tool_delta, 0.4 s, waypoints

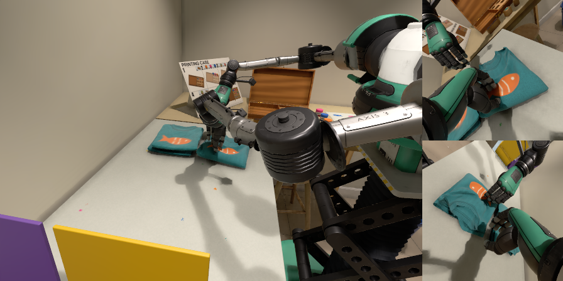R 46 350 869, -17 98 5, -31 0 -95, 34, tips 15 22 125, 21 71 125, 4 72 125, -12 72 121, -27 74 109. L 43 390 695, 0 100 0, -31 0 -95, 26, tips 15 -26 124, 21 -67 125, 4 -68 126, -12 -68 121, -28 -70 109. Base. Camera 438, 2 47 88, 100 -5 0

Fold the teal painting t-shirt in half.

R500500500500500500501t500500500i500500500m500500500r500500500 L499499522500500500501t500500500i500500500m500500499r500500500l500500500 B500500500
